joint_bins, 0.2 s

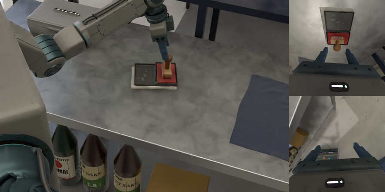R joints 42 0 52 0 -94 0, 724 -239 35, 0 0 -100, 0 -100 0, 110. L joints 28 31 78 37 -95 148, 649 474 121, 23 -13 -97, 47 88 0, 60. Torso joints 831. Camera 86 -509 975, 33 65 -69, 90 -42 3

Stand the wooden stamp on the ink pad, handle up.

128 128 128 128 128 128 255 130 136 139 137 116 135 138 128
